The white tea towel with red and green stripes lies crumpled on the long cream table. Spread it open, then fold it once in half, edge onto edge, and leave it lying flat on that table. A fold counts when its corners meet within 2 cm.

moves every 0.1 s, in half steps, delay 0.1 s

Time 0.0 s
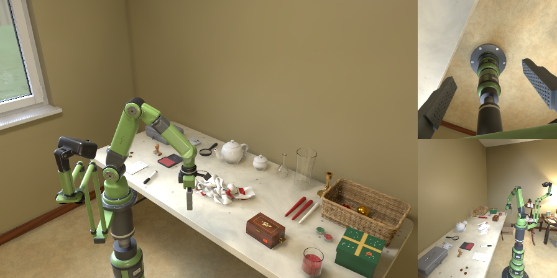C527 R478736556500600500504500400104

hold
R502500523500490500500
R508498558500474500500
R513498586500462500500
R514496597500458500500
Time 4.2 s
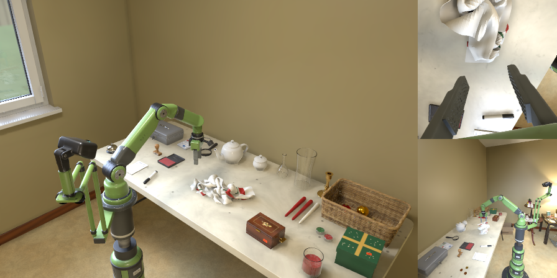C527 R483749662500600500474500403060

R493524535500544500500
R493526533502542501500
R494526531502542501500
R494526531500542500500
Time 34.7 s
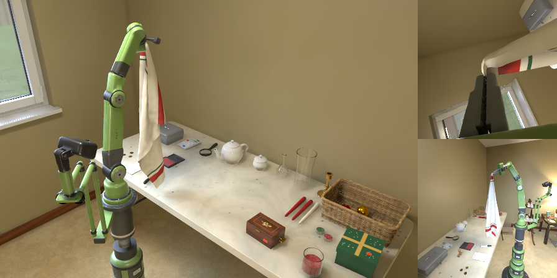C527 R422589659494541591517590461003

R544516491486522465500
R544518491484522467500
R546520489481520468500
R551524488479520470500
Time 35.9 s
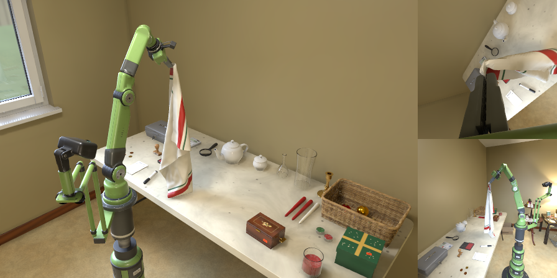C527 R458618651538578550518547414003

R534560490479510515500
R514524495
hold
hold
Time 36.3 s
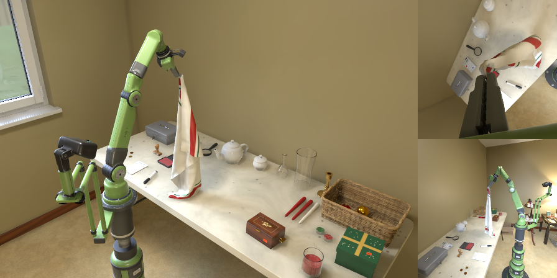C527 R463626650534584541511540409003

hold
hold
hold
hold
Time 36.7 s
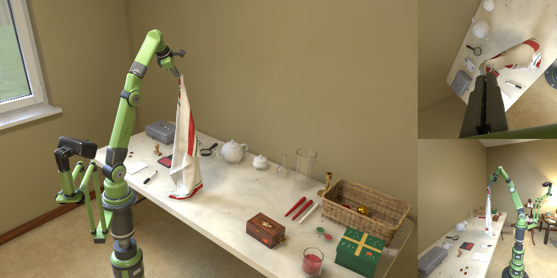C527 R463626650535584541511540409003

hold
hold
hold
hold
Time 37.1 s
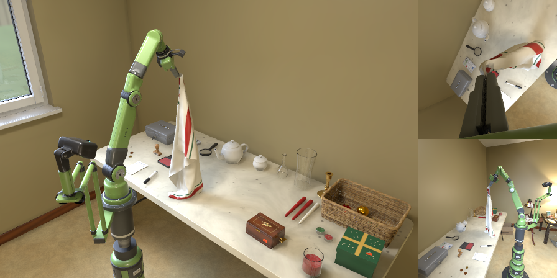C527 R463626650535584541511540409003

hold
hold
hold
hold
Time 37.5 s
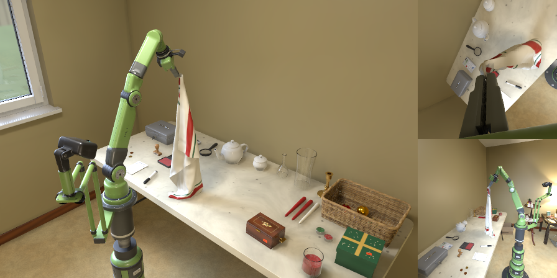C527 R463626650535584541511540409003

hold
hold
hold
hold
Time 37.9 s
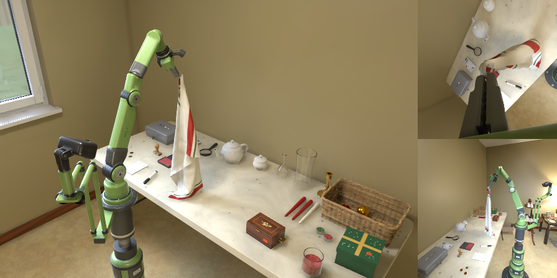C527 R463626650535584541511540409003

hold
hold
hold
hold
